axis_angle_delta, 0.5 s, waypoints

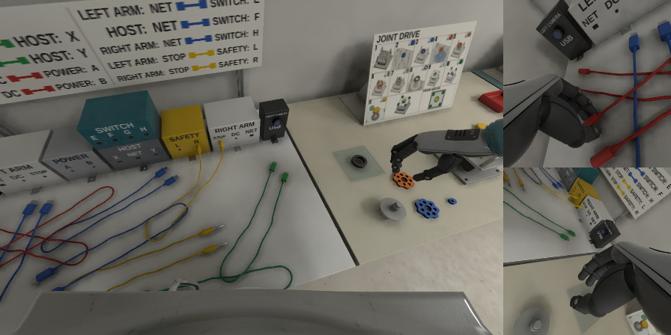R 375 -356 172, 0 0 -100, 64 77 0, 28, tips 16 26 125, 24 68 125, 6 69 125. L 198 694 14, 0 0 -100, -72 -70 0, 15, tips 16 -33 123, 23 -63 125, 6 -64 124. Base. Head 0 55. Camera 125 0 546, 57 0 -82, 0 -100 0

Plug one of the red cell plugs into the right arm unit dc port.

right position: 0.1 0.1 0.0; rotation: -0.47 0.27 0.84 0.2; gripper: 2.8; thumb: 0.1 0.1 -0.1; index: 0.0 -0.1 0.0; middle: 0.1 -0.1 0.1
left position: -0.1 0.0 -0.2; rotation: -0.55 0.83 0.09 0.2; gripper: 0.9; thumb: -0.1 0.1 0.1; index: 0.1 0.7 0.1; middle: 0.0 0.3 0.1
base: 0.0 0.0 0.0
head: 0.2 -0.1
